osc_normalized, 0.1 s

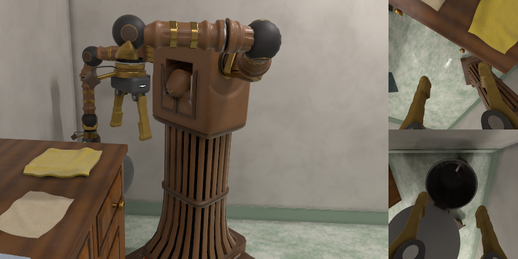R 219 -526 539, 0 1 -100, -87 -50 -1, 100. L 541 275 983, 1 0 -100, 0 -100 0, 100. Camera 945 858 1220, -69 -65 -32, -70 71 5

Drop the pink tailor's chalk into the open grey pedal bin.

[0.000, 0.000, 0.000, 0.000, 0.000, 0.000, -0.99, 0.000, 0.000, 0.000, 0.000, 0.000, 0.000, -1.00]
